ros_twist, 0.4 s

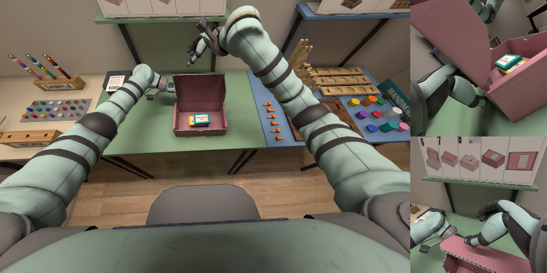R 567 26 261, 3 71 -71, 100 -4 0, 48, tips 13 9 104, 18 70 105, 3 70 105. L 560 55 47, -21 -42 -88, -5 91 -42, 33, tips 13 -16 105, 17 -63 105, 3 -62 105. Base. Camera 130 -3 545, 45 -3 -89, -4 -100 1

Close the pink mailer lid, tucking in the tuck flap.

right_twist: {linear: {x: -0.025, y: 0.004, z: -0.063}, angular: {x: 0.00, y: 0.00, z: 0.06}}
right_gripper: {position: 0.048}
right_thumb: {thumb_x: 0.000, thumb_y: 0.000, thumb_z: 0.000}
right_index: {index_x: 0.000, index_y: 0.000, index_z: 0.000}
right_middle: {middle_x: 0.000, middle_y: 0.000, middle_z: 0.000}
left_twist: {linear: {x: 0.000, y: 0.000, z: 0.000}, angular: {x: 0.00, y: 0.00, z: 0.00}}
left_gripper: {position: 0.033}
left_thumb: {thumb_x: 0.000, thumb_y: 0.000, thumb_z: 0.000}
left_index: {index_x: 0.000, index_y: 0.000, index_z: 0.000}
left_middle: {middle_x: 0.000, middle_y: 0.000, middle_z: 0.000}
cmd_vel: {linear: {x: 0.000, y: 0.000}, angular: {z: 0.000}}
